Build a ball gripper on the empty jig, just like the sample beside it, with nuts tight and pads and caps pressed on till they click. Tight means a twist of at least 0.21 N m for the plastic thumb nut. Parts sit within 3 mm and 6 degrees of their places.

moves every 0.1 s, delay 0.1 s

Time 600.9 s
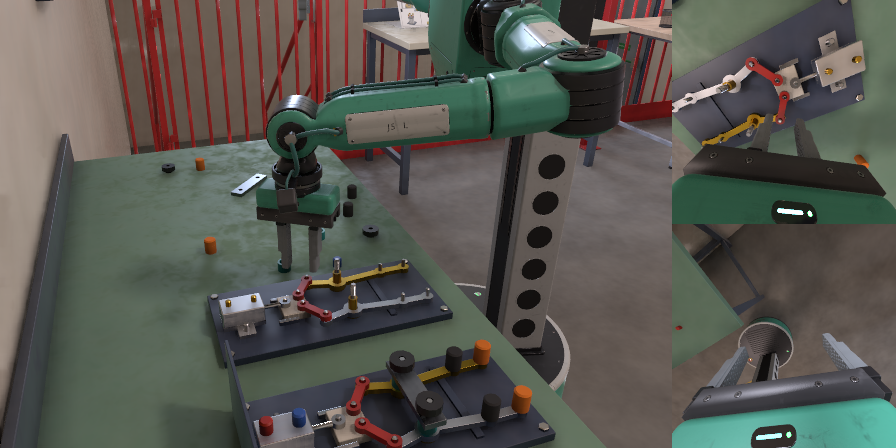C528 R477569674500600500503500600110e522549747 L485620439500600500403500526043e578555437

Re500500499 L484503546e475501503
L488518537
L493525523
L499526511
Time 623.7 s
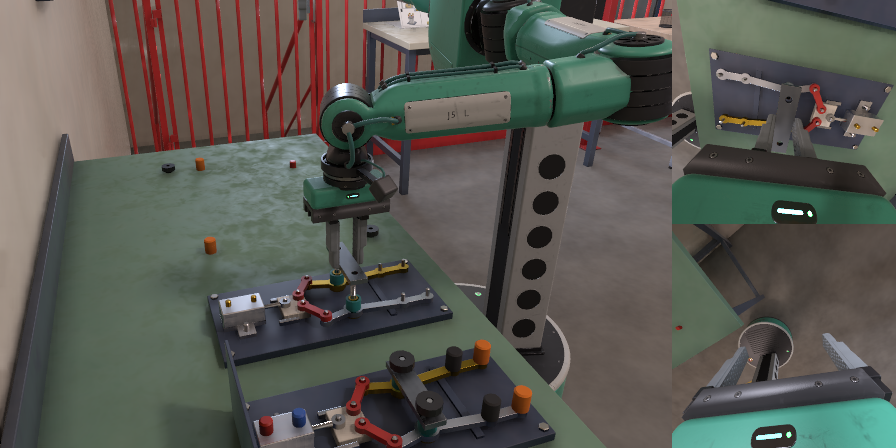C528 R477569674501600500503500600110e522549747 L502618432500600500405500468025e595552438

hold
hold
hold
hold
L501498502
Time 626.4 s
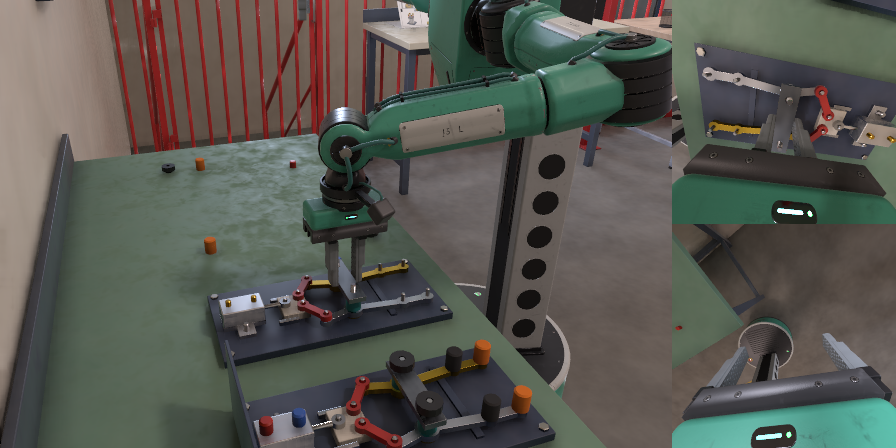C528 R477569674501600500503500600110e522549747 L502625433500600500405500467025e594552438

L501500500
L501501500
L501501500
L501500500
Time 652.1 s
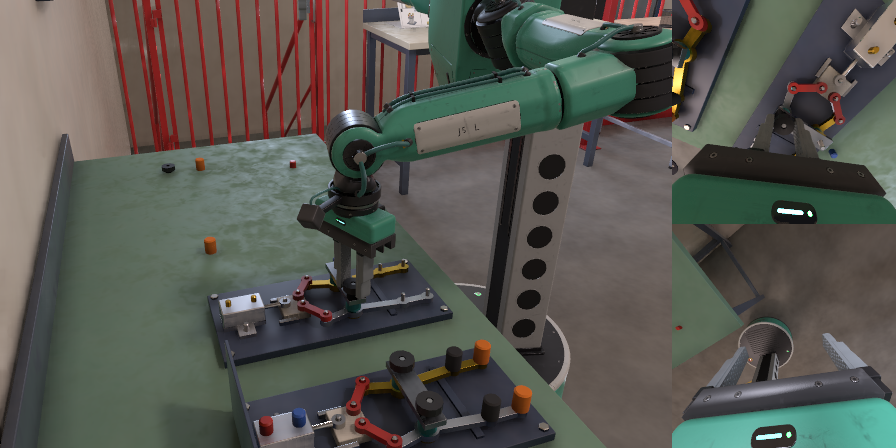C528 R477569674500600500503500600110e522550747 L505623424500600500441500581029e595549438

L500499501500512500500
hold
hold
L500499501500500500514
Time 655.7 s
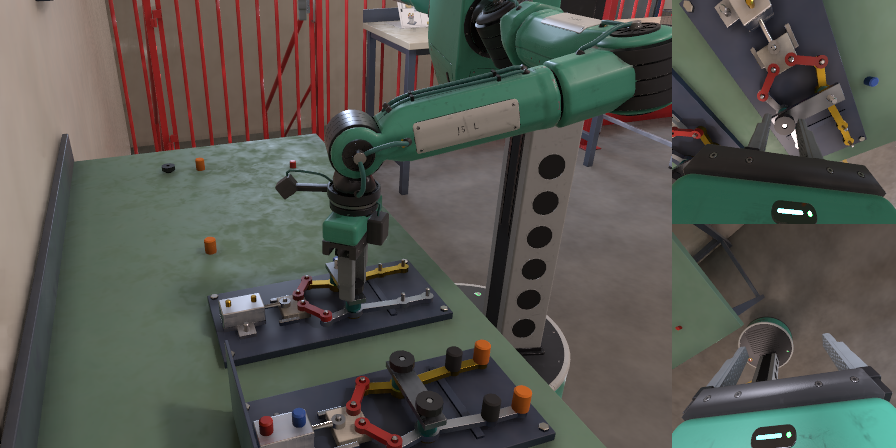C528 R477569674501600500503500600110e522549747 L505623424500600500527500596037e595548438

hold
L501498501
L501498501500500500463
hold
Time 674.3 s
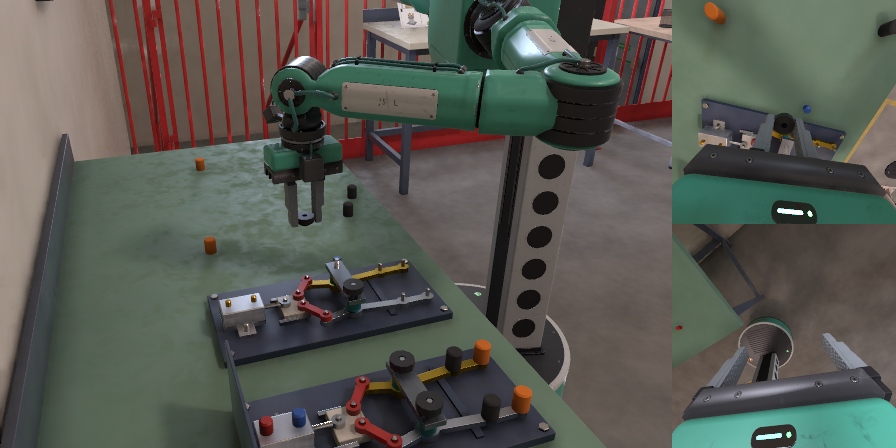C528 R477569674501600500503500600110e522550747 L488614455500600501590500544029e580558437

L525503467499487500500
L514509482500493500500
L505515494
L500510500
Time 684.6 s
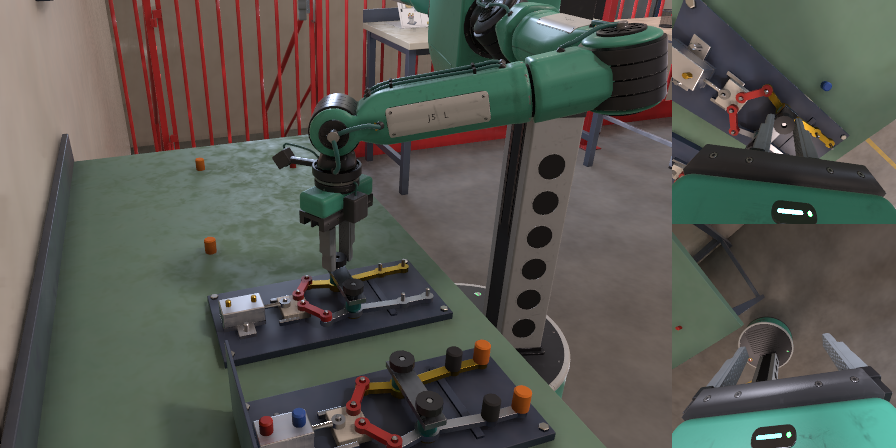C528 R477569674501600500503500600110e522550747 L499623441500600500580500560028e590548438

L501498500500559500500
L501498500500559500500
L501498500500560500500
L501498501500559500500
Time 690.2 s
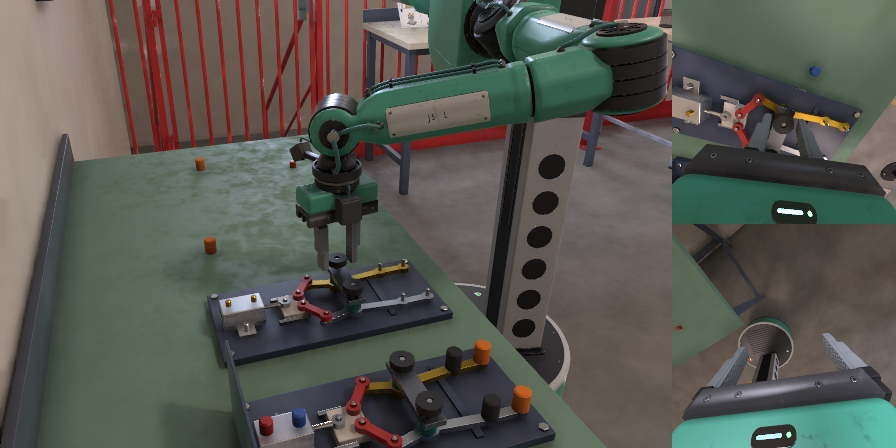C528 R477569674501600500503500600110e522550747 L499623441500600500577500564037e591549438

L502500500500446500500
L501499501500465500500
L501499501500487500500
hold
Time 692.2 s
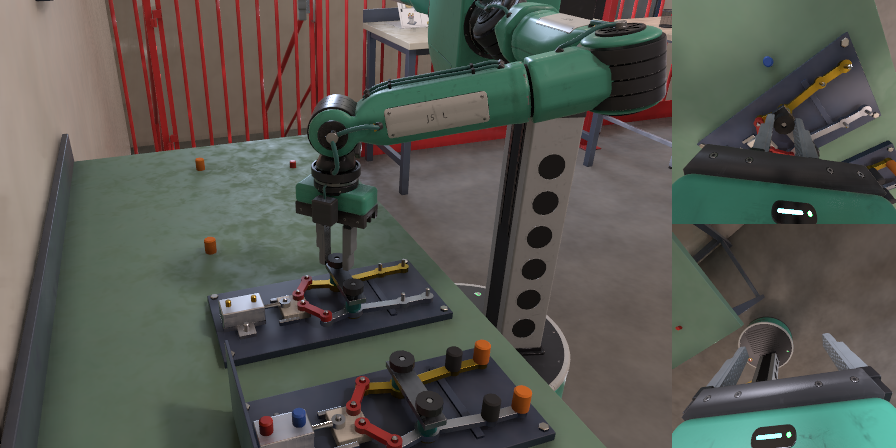C528 R477569674501600500503500600110e522550747 L499623441500600500583500445028e590548438

L502498501500560500500
L502498501500559500500
L502498501500560500500
L502498501500560500500
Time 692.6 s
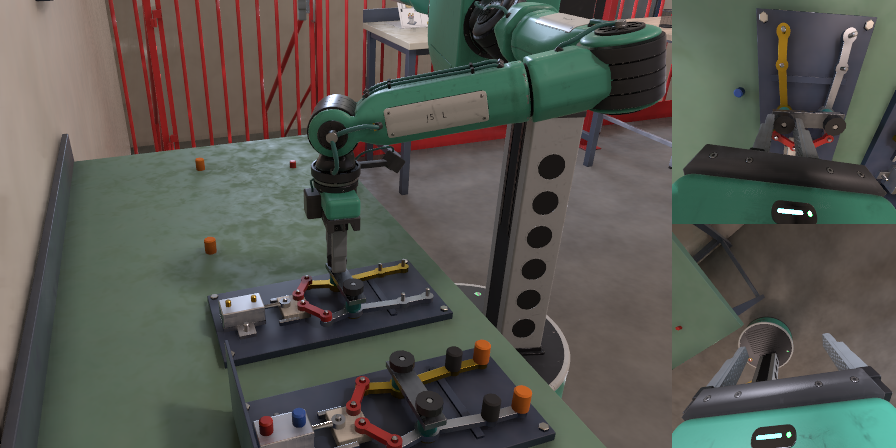C528 R477569674501600500503500600110e522550747 L499623441500600500498500400028e590548438

L502498500500560500500e500505499
L502498500500560500500
L502498500500559500500
L502498499500559500500
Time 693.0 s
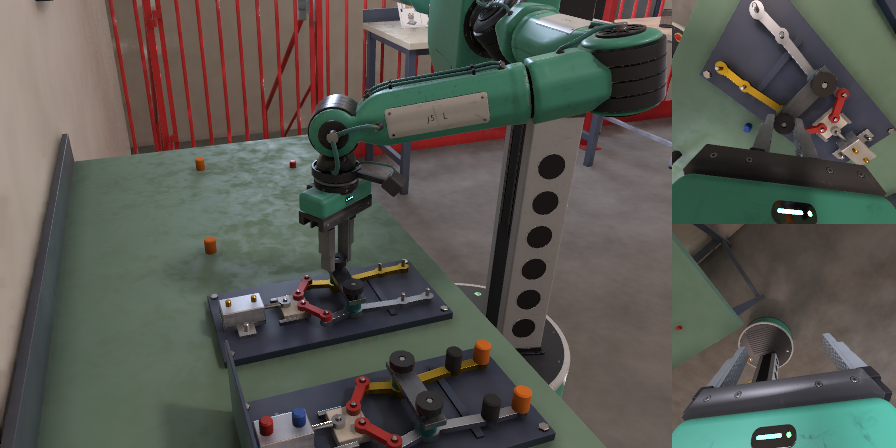C528 R477569674501600500503500600110e522550747 L499623441500600500421500439028e591549438

L502498499500559500500
L502498499500560500500
L501498499500559500500
L501498499499559500500
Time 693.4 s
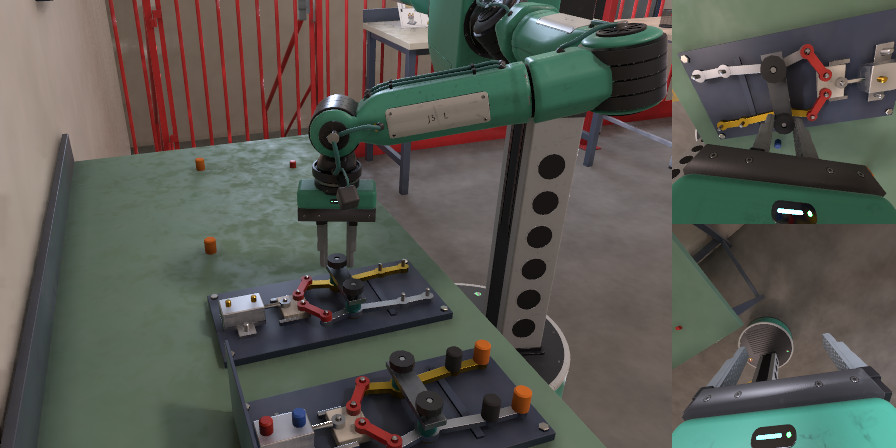C528 R477569674501600500503500600110e522550747 L499623441500600500403500523028e591549438

L501498499499559500500
L501497498499560500500
L501497499500560500500
L500497499500555500500
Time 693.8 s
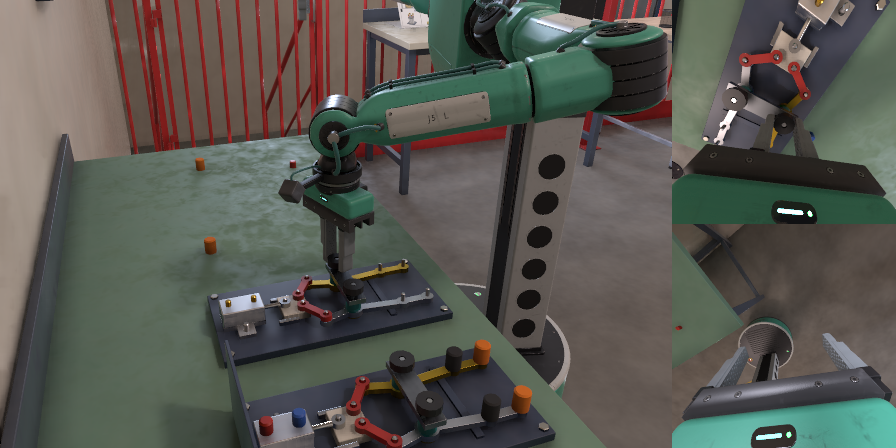C528 R477569674501600500503500600110e522550747 L499623441500600500447500585028e591548438

L500497499500535500500
L500497499500513501500
hold
hold
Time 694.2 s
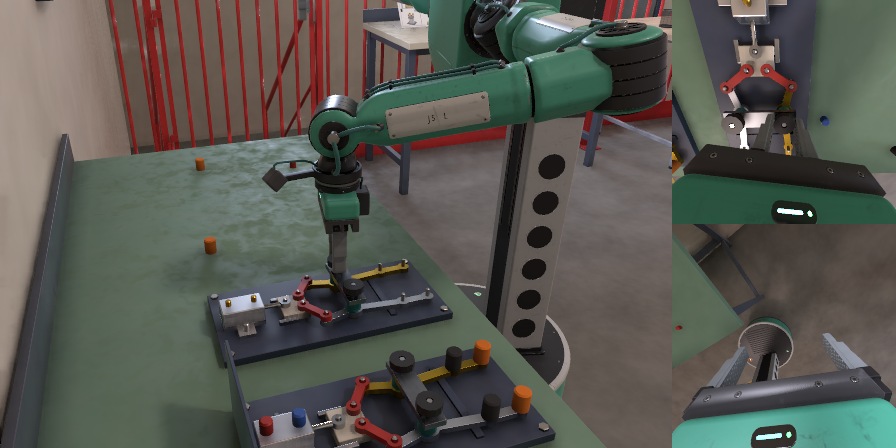C528 R477569674501600500503500600110e522550747 L499623441500600500487500599028e590548438

L500497500500499501514
L500497500500499501509
hold
hold
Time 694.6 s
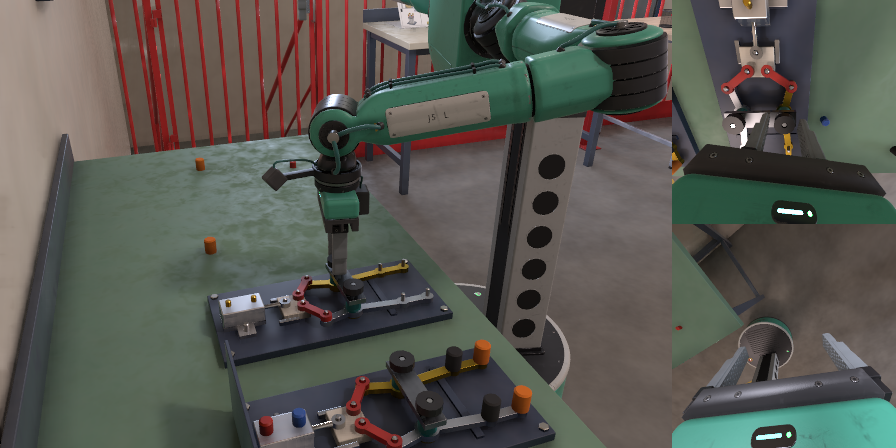C528 R477569674501600500503500600110e522550747 L499623441500600500487500599037e591548438

L501499500500496500500
L501499500500475500500
L501499501500453500500
L501499501500442500500
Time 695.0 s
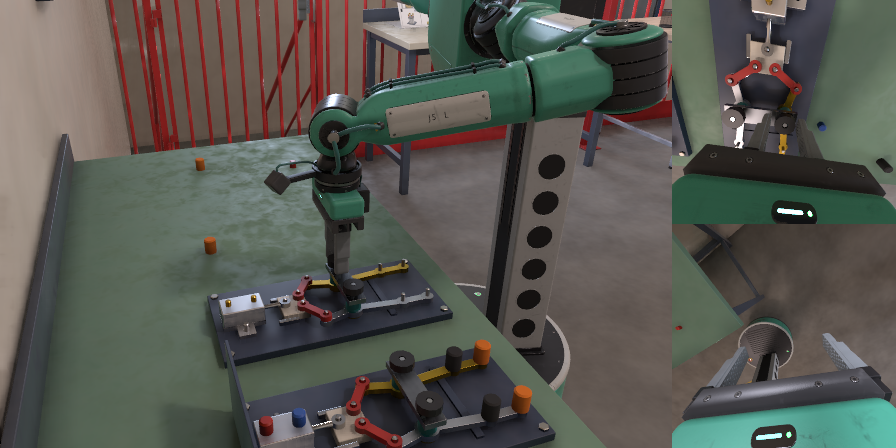C528 R477569674501600500503500600110e522550747 L499623441500600500453500588037e591548438

L501499501500440500500
L501499500500440500500
L501499500500440500500
L501499500500441500500
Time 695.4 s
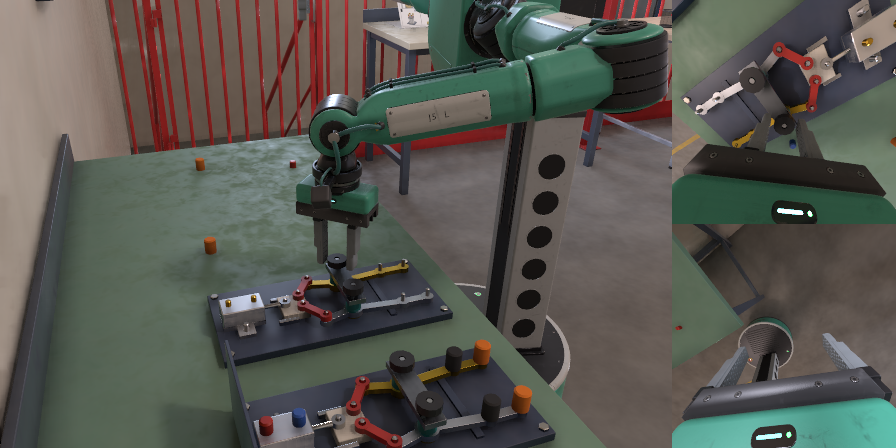C528 R477569674501600500503500600110e522550747 L499623440500600500404500530037e591548438

L502499501500441500500e499506499
L501499501500441500500
L500499501500441500500
L501499501500440499500
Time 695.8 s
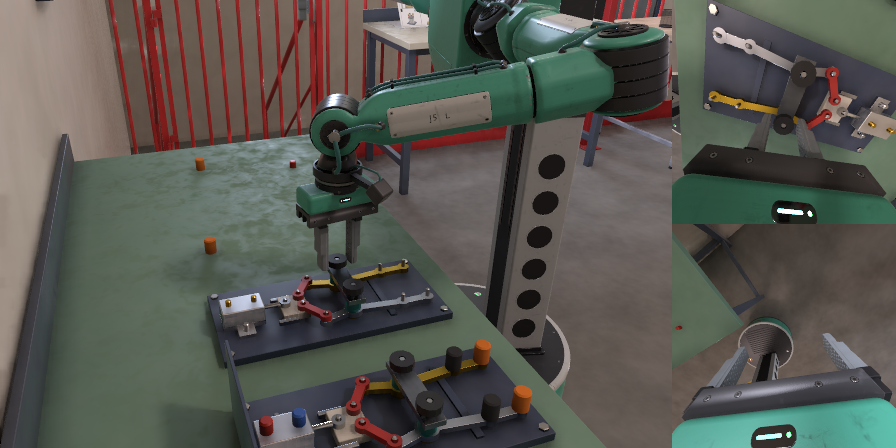C528 R477569674501600500503500600110e522550747 L499623441499600500417499444037e591549438

L501499501500441500500
L501499500500440500500
L501499500500441500500
L501499501500440500500
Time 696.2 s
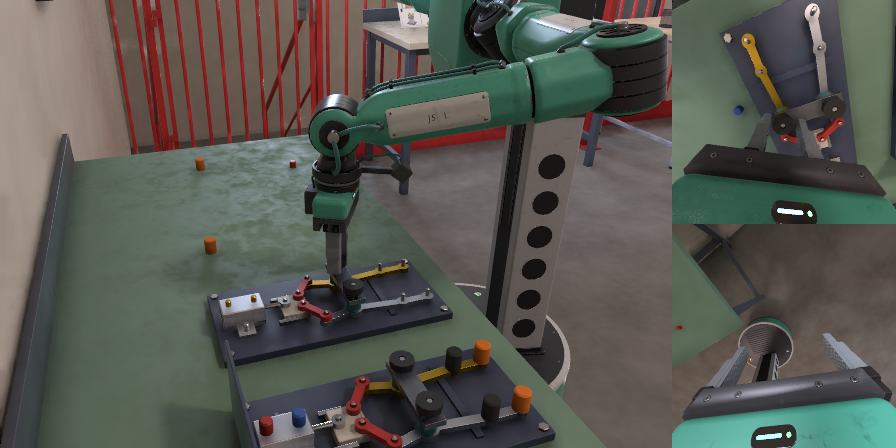C528 R477569674501600500503500600110e522550747 L499623441500600500492500400037e591549438

L501499501500441500500
L501498501500441500500
L501498501500440500500
L501499501500440500500
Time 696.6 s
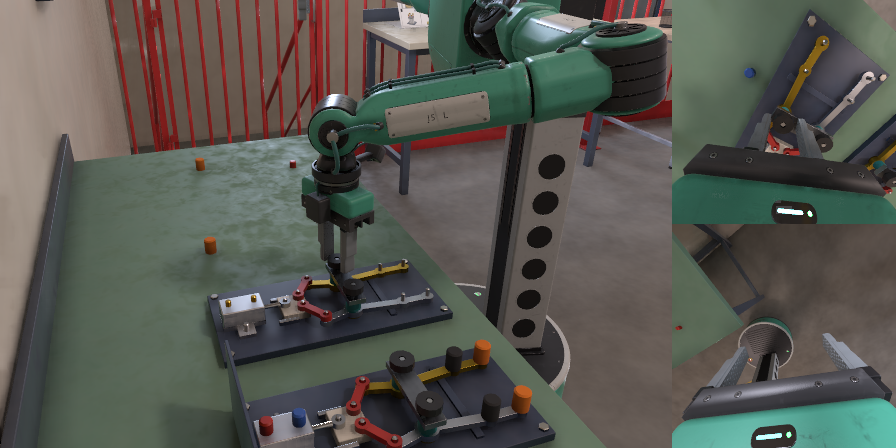C528 R477569674501600500503500600110e522550747 L499623441500600500572500430037e590549438

L501499501500440501500
L501498501500441501500
L501498501500441500500
L501499500500441500500
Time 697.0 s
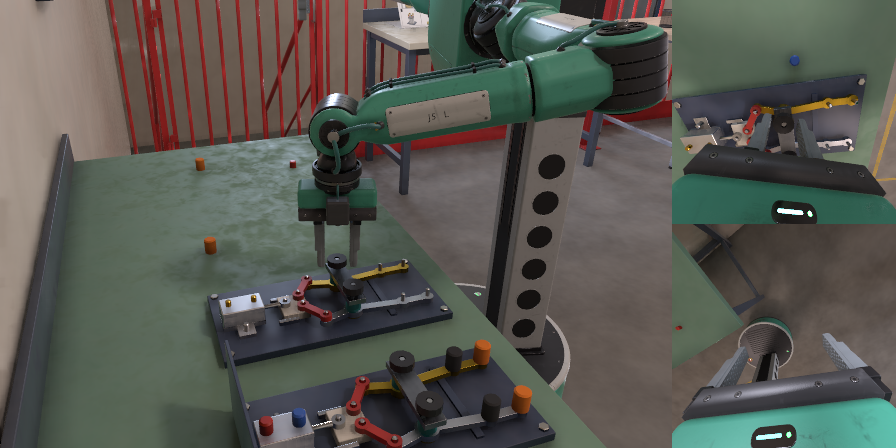C528 R477569674501600500503500600110e522550747 L499623441500600500597500523037e590548438

L501500500500440500500
L501500500500440500500
L501500501500444500500
L501499501500466501500
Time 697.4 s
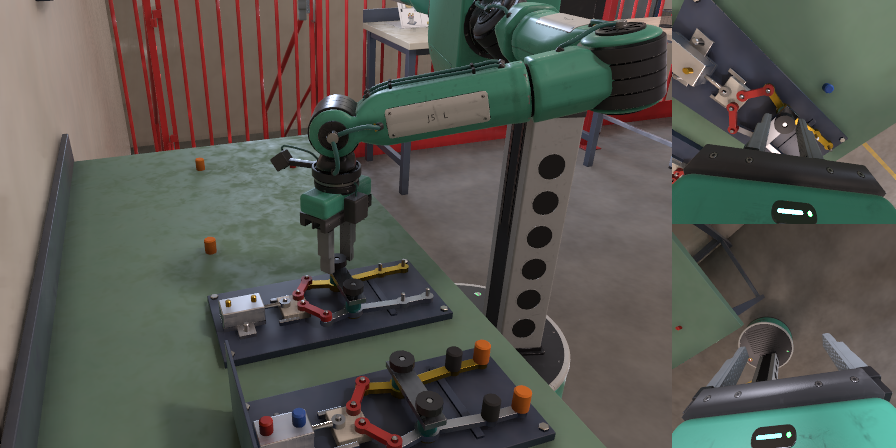C528 R477569674501600500503500600110e522550747 L499623440500600500553500585037e590548438

L501499501500487501500
hold
hold
L501498500500501500463
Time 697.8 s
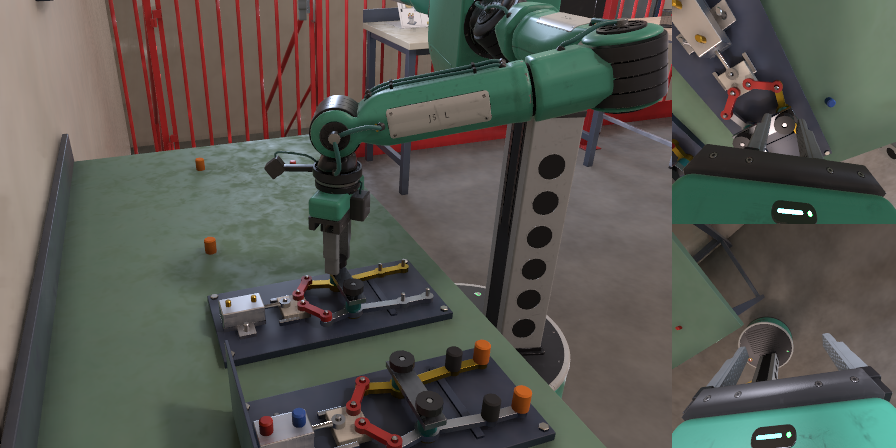C528 R477569674501600500503500600110e522550747 L499623441500600500534500594037e591548438

hold
hold
L500499500499500500500
L500499500499504500500
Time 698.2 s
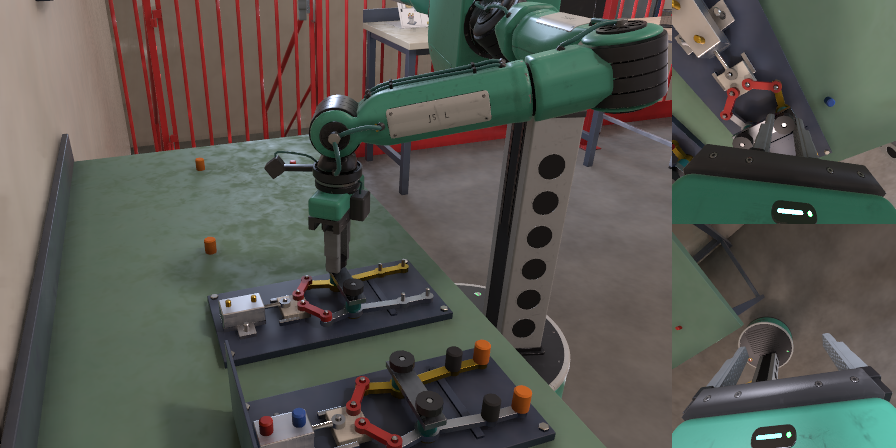C528 R477569674501600500503500600110e522550747 L499623441500600501535499594028e591548438

L500498500499525500500
L501498500500547500500
L501498500500557500500
L501498500500559500500e500505499
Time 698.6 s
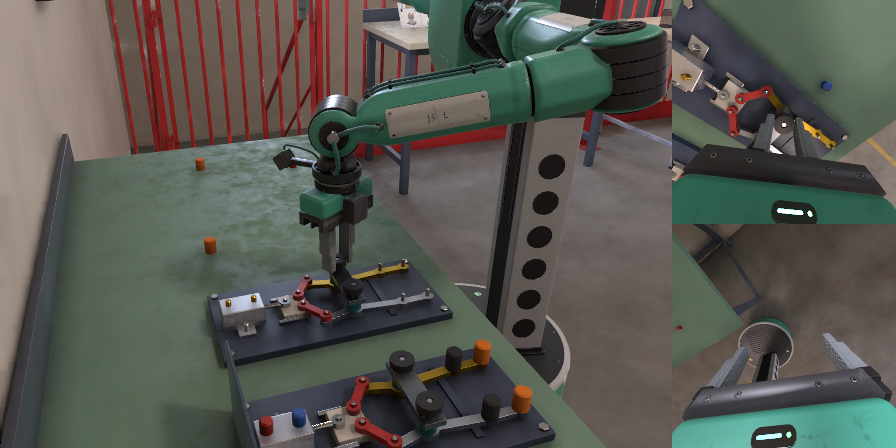C528 R477569674501600500503500600110e522550747 L499623441500600500573500568028e590548438

L501498500500560500500
L501498501500559500500
L501498501500559500500
L501498501500560500500
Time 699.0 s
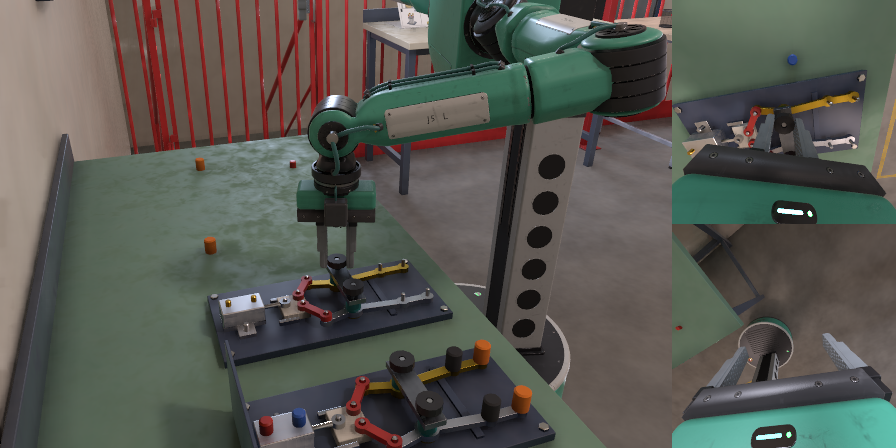C528 R477569674501600500503500600110e522550747 L499623441500600500599500486028e590549438

L501498501500559500500
L501498501500559500500
L501498501500559500500
L501499500500560500500
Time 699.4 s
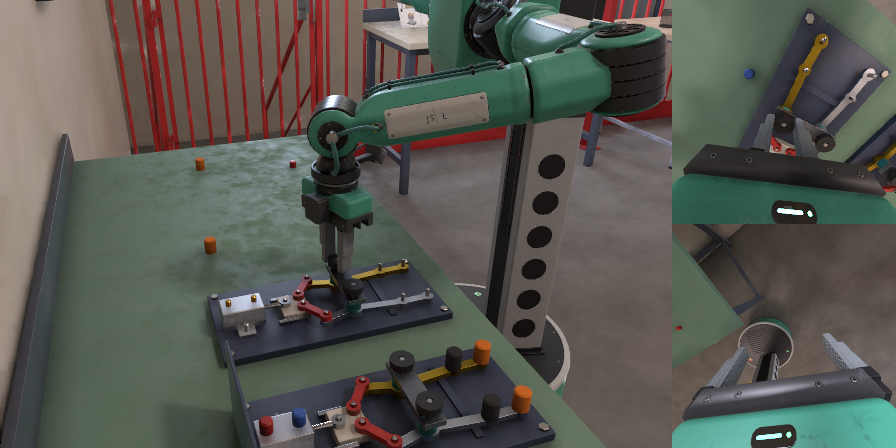C528 R477569674501600500503500600110e522550747 L499623441500600500541500409028e590549438

L501499500500559500500
L502499500500560500500
L502498500500560500500
L502498500500559500500
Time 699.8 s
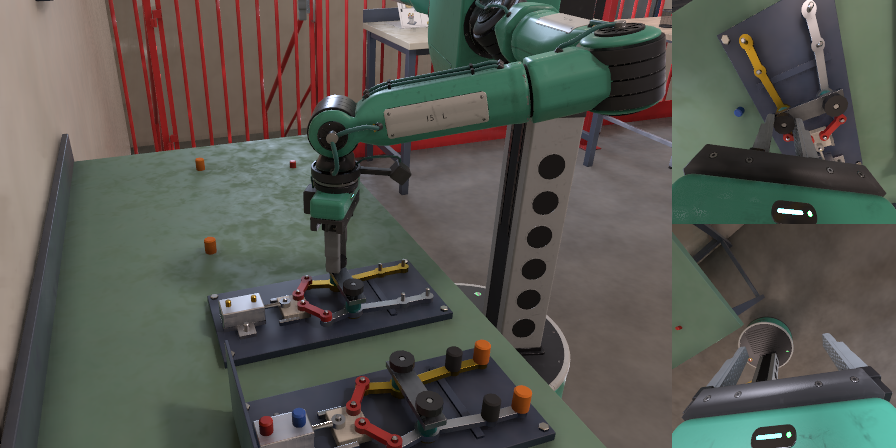C528 R477569674501600500503500600110e522550747 L499623441500600500465500406028e590548438

L502498500500560500500
L502498499500560500500
L502498499500559500500
L501498499500559500500
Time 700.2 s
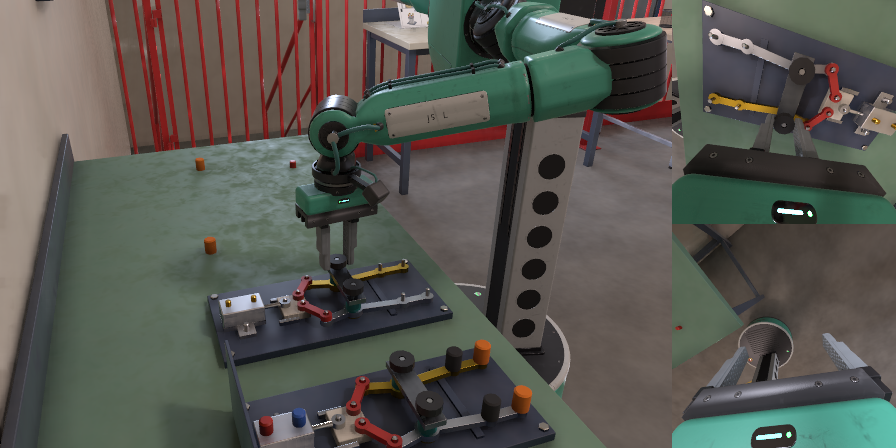C528 R477569674501600500503500600110e522550747 L499623441500600500405500468028e590548438

L501498499500560500500
L501498499500559500500e500505499
L501498499500559500500
L501498499499560500500
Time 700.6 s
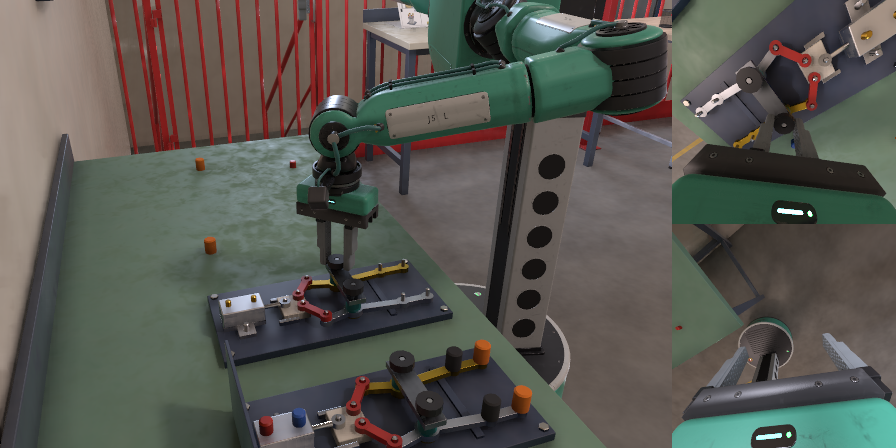C528 R477569674501600500503500600110e522550747 L499623441500600500416500554028e591548438

L501498499499559500500
L500498499500555500500
L500498499500535500500
hold
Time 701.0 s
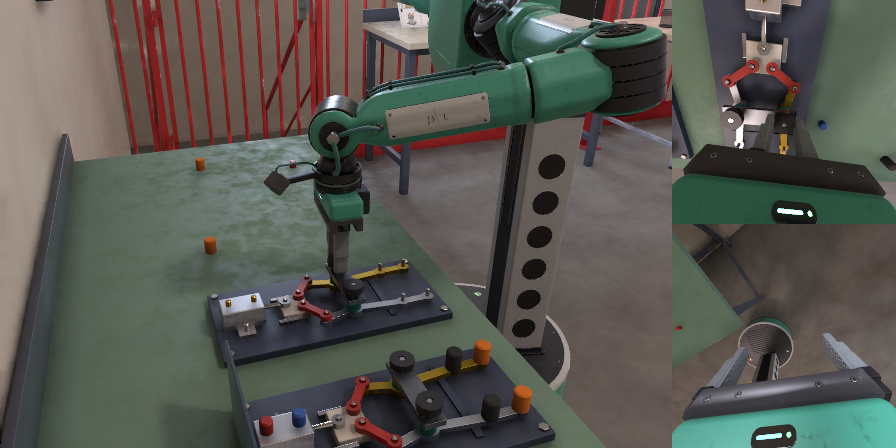C528 R477569674501600500503500600110e522550747 L499623441500600500482500598028e590549438

hold
hold
L500498500499500501514
L500498500499500501509
hold
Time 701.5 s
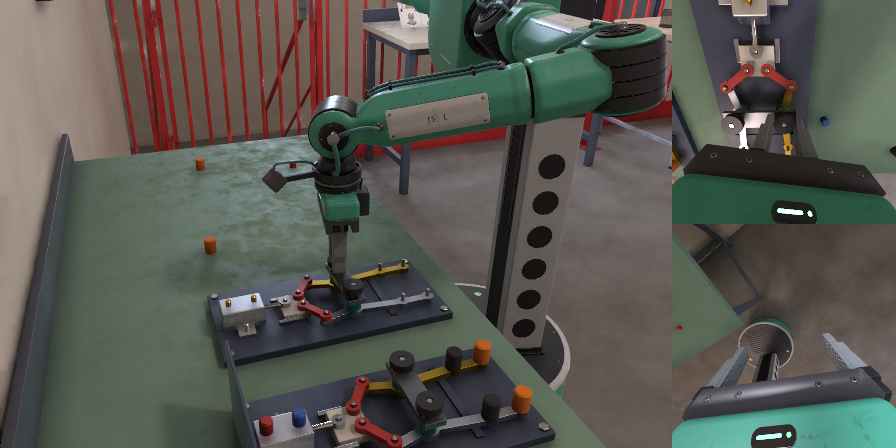C528 R477569674501600500503500600110e522550747 L499623441500600500487500599031e590549438

hold
hold
hold
L501499500500487500500
L501499500500463500500
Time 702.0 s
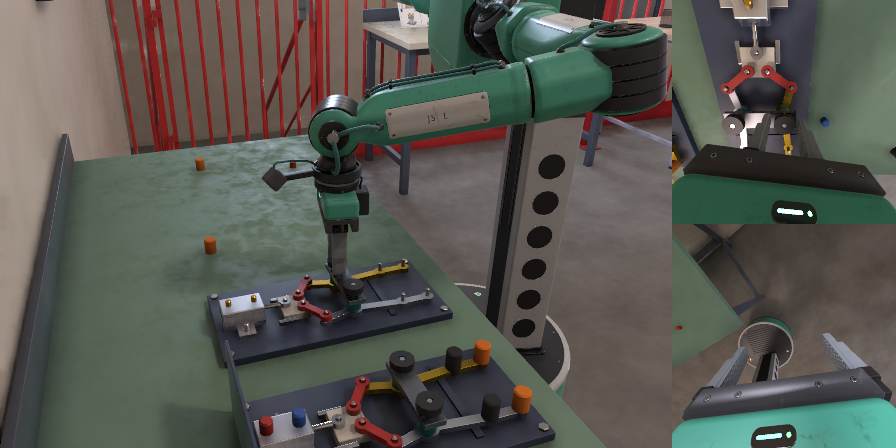C528 R477569674501600500503500600110e522550747 L499623441500600500484500599037e590549438

L501499500500446500500
L501499501500440500500
L501499501500440500500
L501499501500441500500
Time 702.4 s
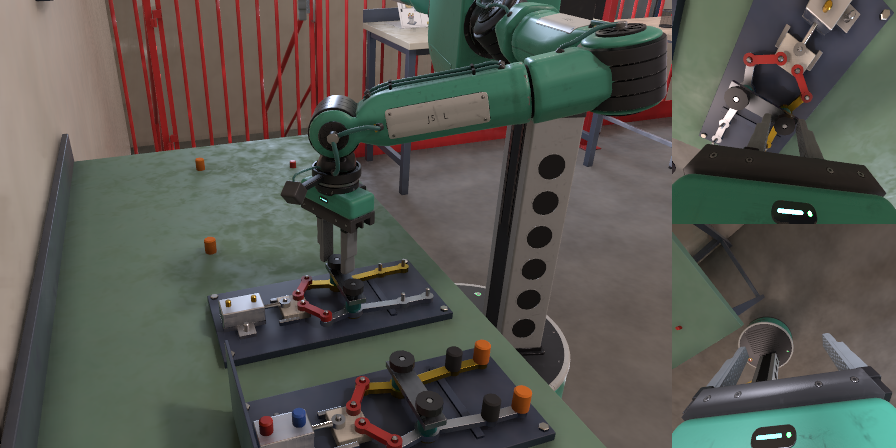C528 R477569674501600500503500600110e522550747 L499623440500600500426500567037e590548438

L501499501500440500500
L501499501500440500500
L501499500500440500500
L501498500500441500500
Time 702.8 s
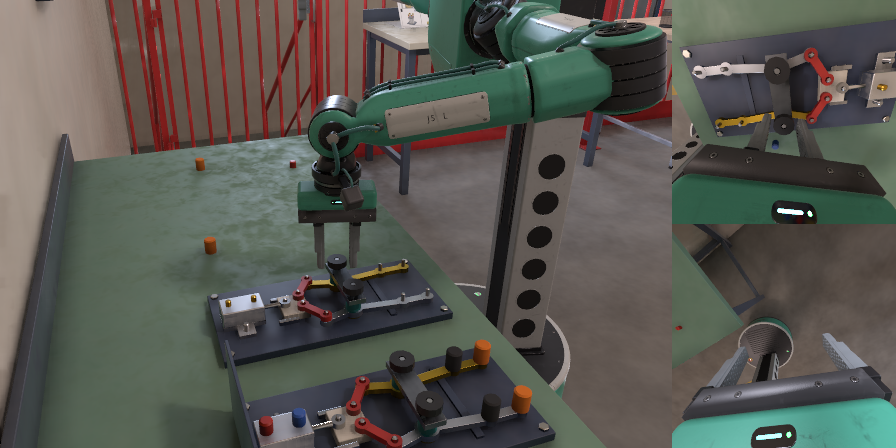C528 R477569674501600500503500600110e522550747 L499623441500600500401500485037e590548438

L501498501500441500500
L501499501500440500500
L501499501500440500500
L501498501500440500500e499505499
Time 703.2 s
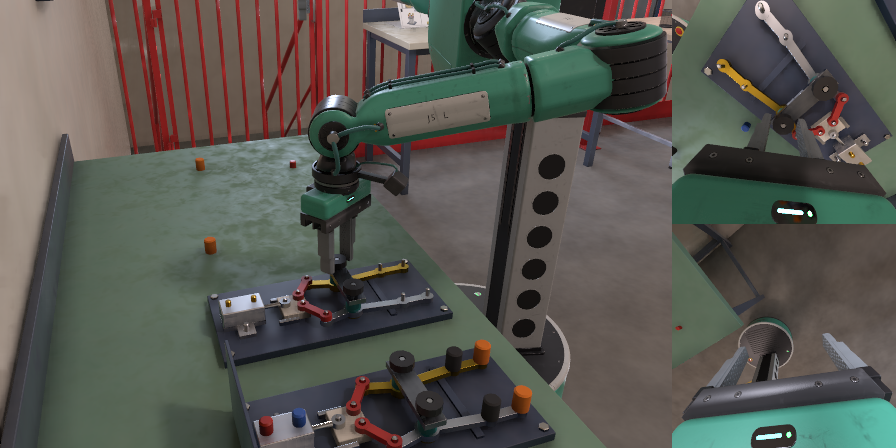C528 R477569674501600500503500600110e522550747 L499623441500600500450500414037e590548438

L501498501500441500500
L501499500500440500500
L502500500500440500500
L501499501500440500500
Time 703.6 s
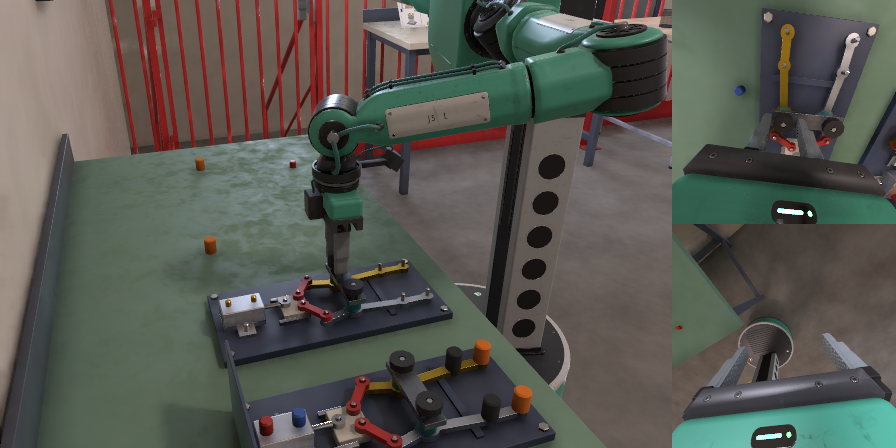C528 R477569674501600500503500600110e522550747 L499623441500600500547500411037e591549438

L501499501500441500500
L501499501500440500500
L500499501500441500500
L500498501500441500500
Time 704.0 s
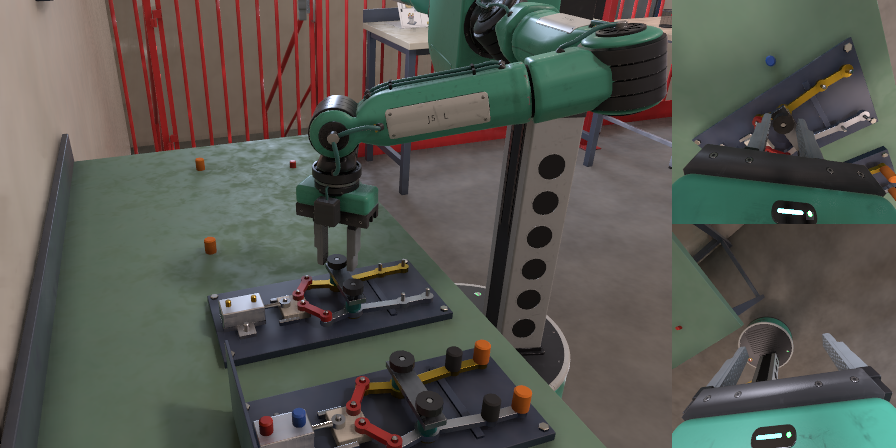C528 R477569674501600500503500600110e522550747 L499623441500600500596500470037e590548438

L501499501500441500500
L502500501500440500500
L501500501500453500500
L501499500499478501500
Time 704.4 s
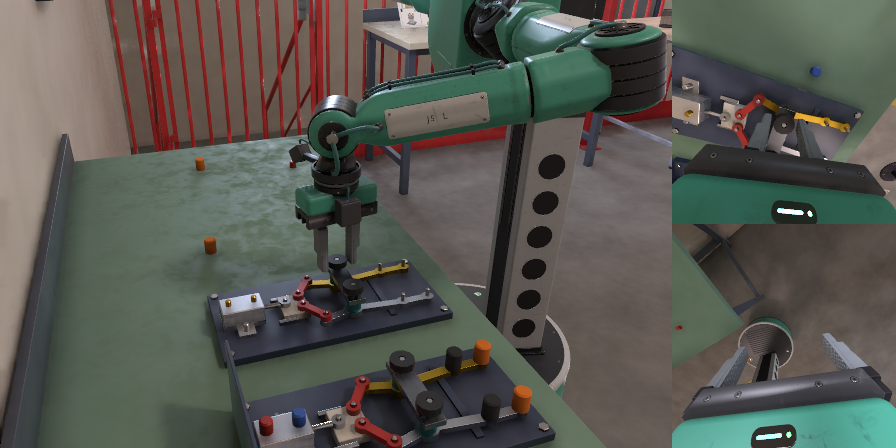C528 R477569674501600500503500600110e522550747 L499623441500600500583499556037e590548438

hold
L501499501500500500500
hold
hold
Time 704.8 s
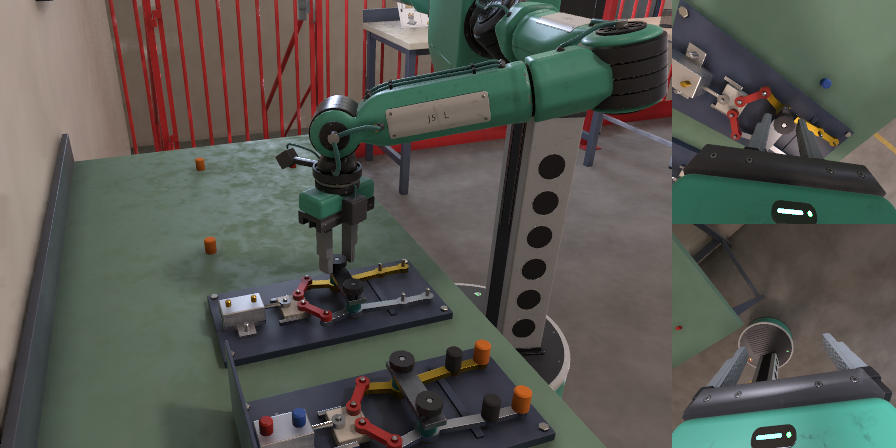C528 R477569674501600500503500600110e522550747 L499623441500600500571500571037e590548438

L501499500500500500463
hold
hold
hold
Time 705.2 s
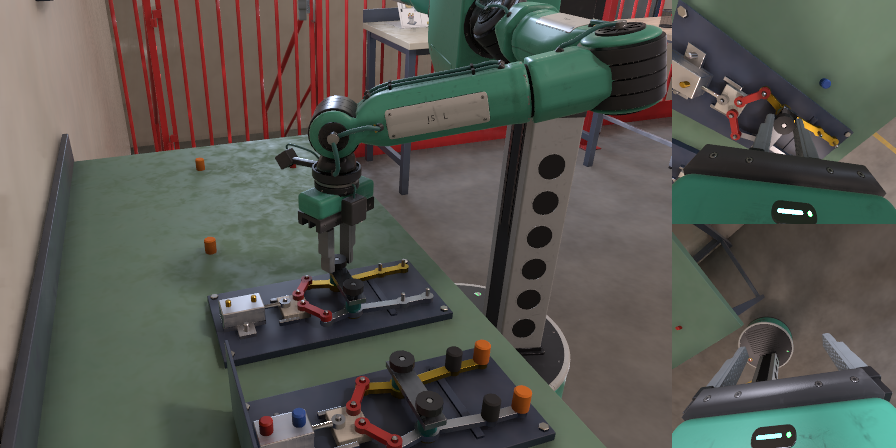C528 R477569674501600500503500600110e522550747 L499623441500600500571500571029e590548438

L501499500500513500500
L501499501500536500500
L501499501500552500500
L501499500500557500500
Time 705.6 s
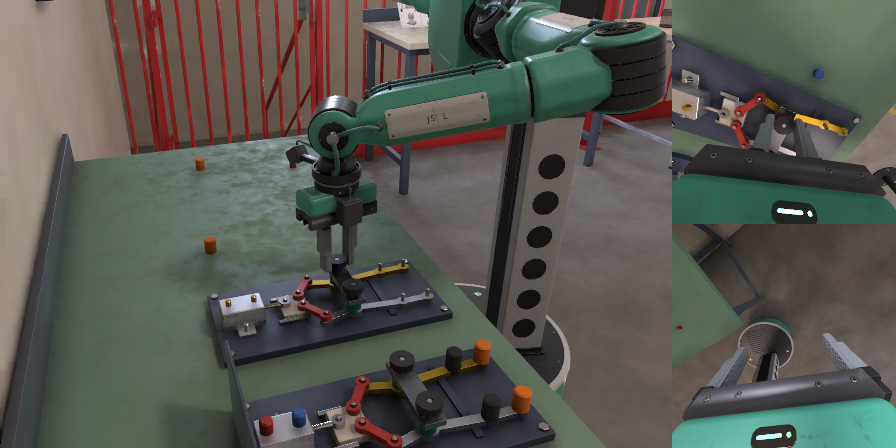C528 R477569674501600500503500600110e522550747 L499623441500600500595500532029e590548438

L501499500500558500500
L501499501500559500500
L501499501500558500500e500505499
L501498501500558500500
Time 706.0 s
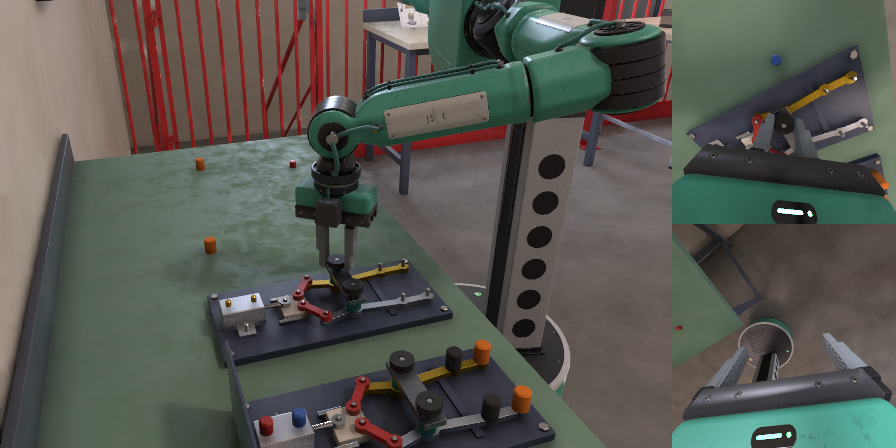C528 R477569674501600500503500600110e522550747 L499623441500600500591500459029e590548438

L501498501500558500500
L501498501500558500500
L502498500500557500500
L502498500500557500500
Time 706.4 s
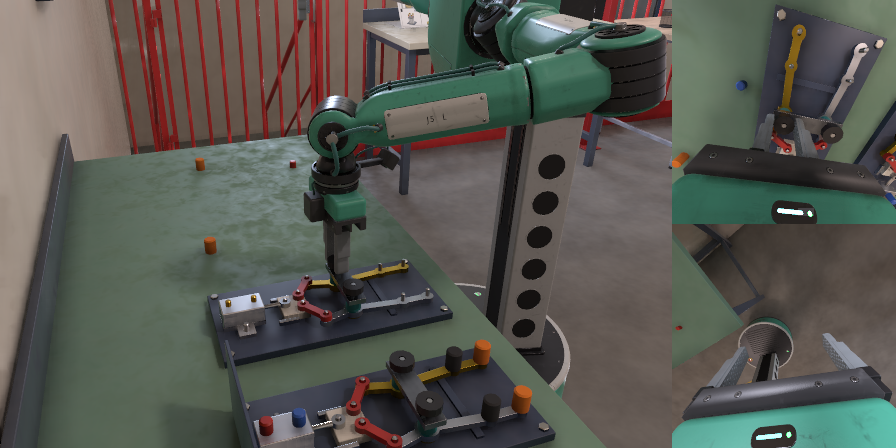C528 R477569674501600500503500600110e522550747 L499623441500600500516500401029e590549438

L502498500500557500500
L502498500500559500500
L501498499500559500500
L501498500500558500500
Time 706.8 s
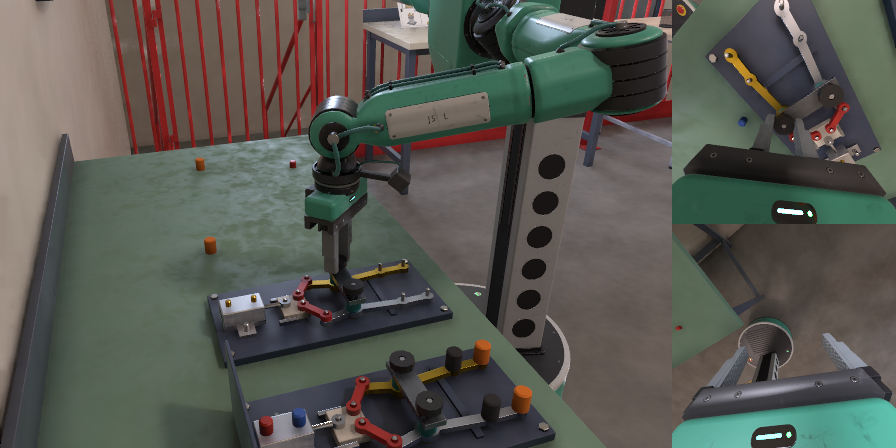C528 R477569674500600500503500600110e522550747 L499623441500600500437500422029e590548438

L500498500500560501500
L500498501500559500500
L501498501500559500500
L501499501499560501500
